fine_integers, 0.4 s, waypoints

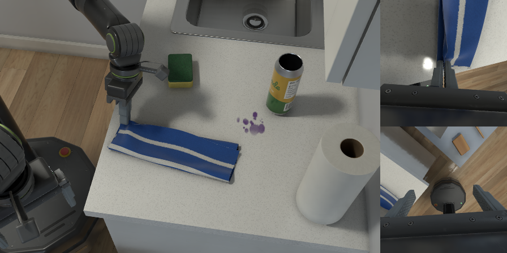R 600 13 1143, 0 0 -100, 0 -100 0, 110. L 379 291 940, 21 -27 -94, 57 -74 34, 3. Camera 972 49 1826, -45 33 -83, 60 80 0
59990,1262,114266,31406,-14,-41,11000,37856,29072,94006,26578,9078,1617,250

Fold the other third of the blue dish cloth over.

59952,1447,114281,31408,-7,-19,11000,37797,29349,94002,26579,9074,1611,3350
